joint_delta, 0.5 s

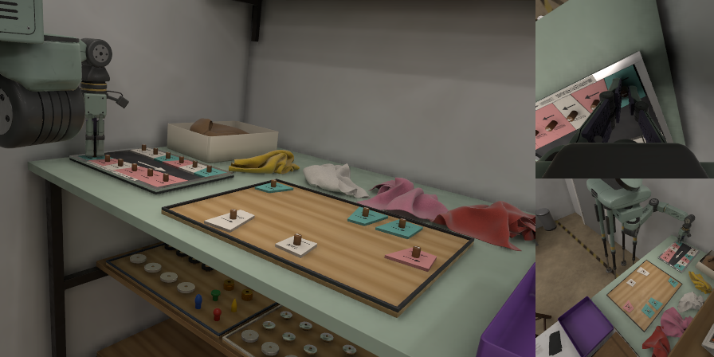R joints -116 102 89 103 78 88 24, 447 448 38, 0 0 -100, 19 98 0, 10. Torso joints 542. Base. Camera 97 -746 319, 60 76 -26, 80 -59 9

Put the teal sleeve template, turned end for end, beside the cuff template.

R499502501503502501498521 B500500500
